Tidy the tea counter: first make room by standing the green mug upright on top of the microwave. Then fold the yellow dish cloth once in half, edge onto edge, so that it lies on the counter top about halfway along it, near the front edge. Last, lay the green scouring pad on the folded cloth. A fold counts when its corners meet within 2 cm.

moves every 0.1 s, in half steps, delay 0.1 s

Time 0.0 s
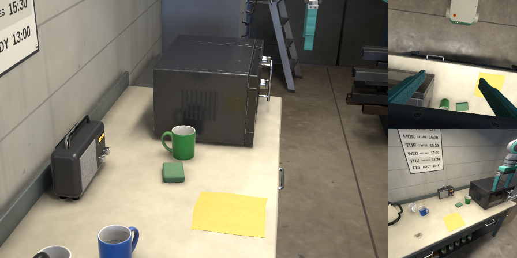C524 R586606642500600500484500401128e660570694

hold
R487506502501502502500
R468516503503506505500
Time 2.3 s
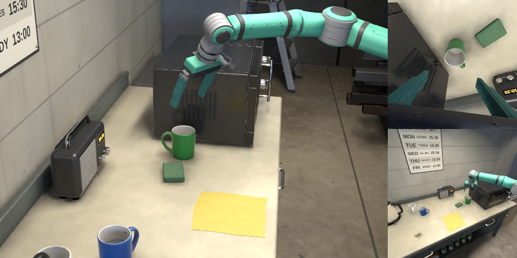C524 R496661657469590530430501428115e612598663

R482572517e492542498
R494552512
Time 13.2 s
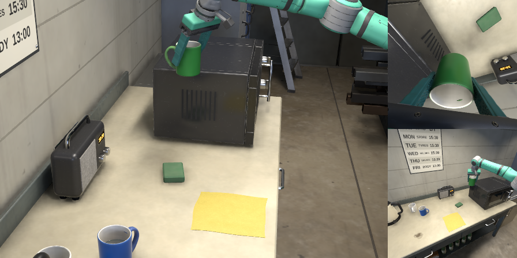C524 R496626665469590530431500428079e611585655

R555468576e553478570
R559486578e561486577
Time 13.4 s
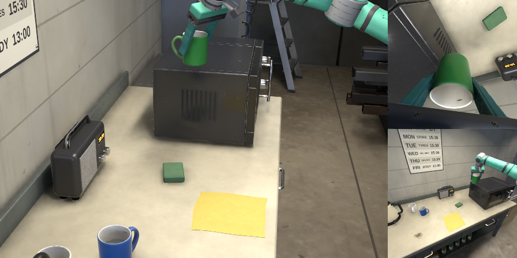C524 R502621672468590531431500428079e616581661

R562496583e565492577
R565498584e567494573
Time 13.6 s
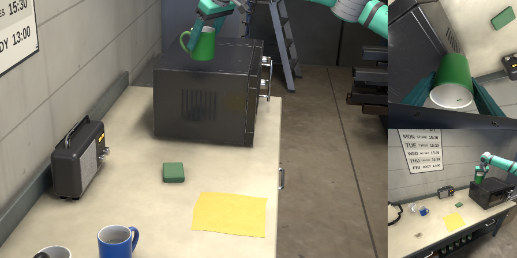C524 R508620681468590531431500428079e622580669

R566500586
R565504584e561520567
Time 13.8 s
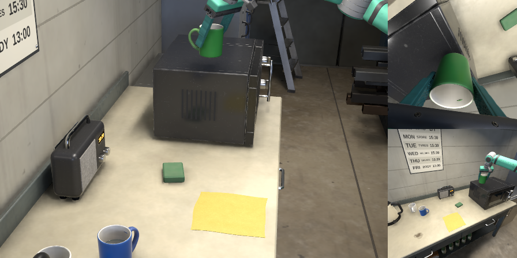C524 R517620693468590531431500428079e633579681

R554526572
R541546557
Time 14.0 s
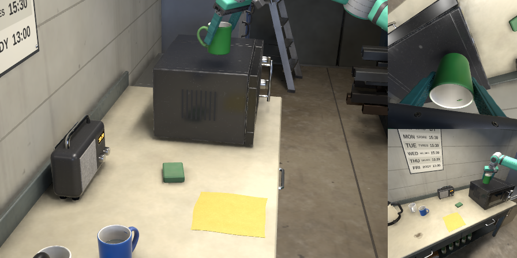C524 R524622701469590530431500428079e639583688

R523548530
R511542509
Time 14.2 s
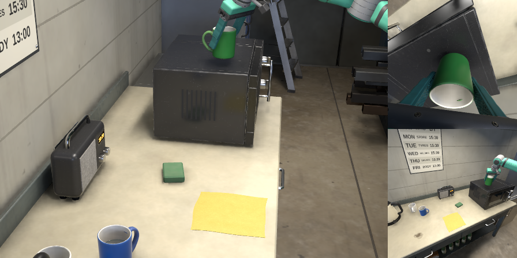C524 R526628705468590530431500428079e643586691

R500534500
R502522503
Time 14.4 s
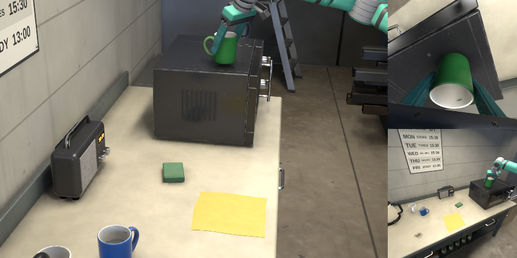C524 R527631704469590530431500428079e643588692

R502510503
hold
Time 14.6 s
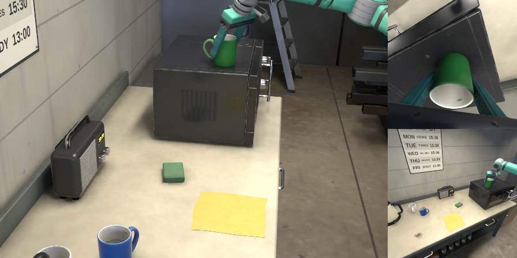C524 R526633705468590531431500428079e643589693

R504502502
R499502498
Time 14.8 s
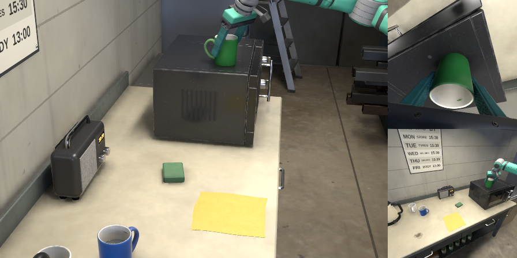C524 R527633706469590531430500428079e644589693

R498504497500500500523
R495502496
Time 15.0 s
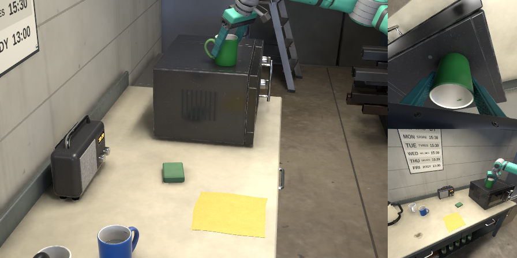C524 R527633706469590531430500428079e644589693

R495500496
R499496498
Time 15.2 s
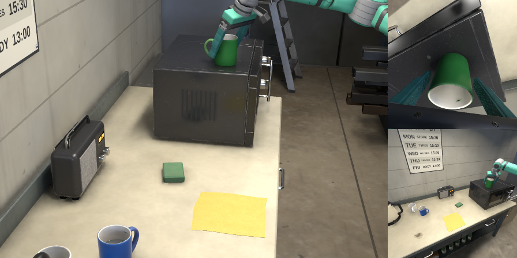C524 R527633705469590531431500428102e643589693

hold
hold
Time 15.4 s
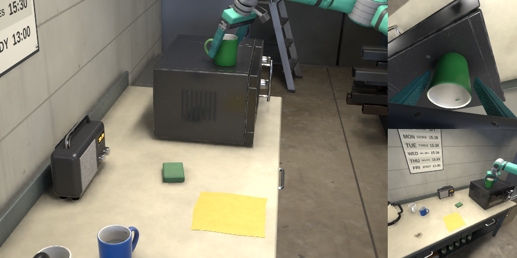C524 R527633705469590531431500428102e643589693

hold
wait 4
R502500503
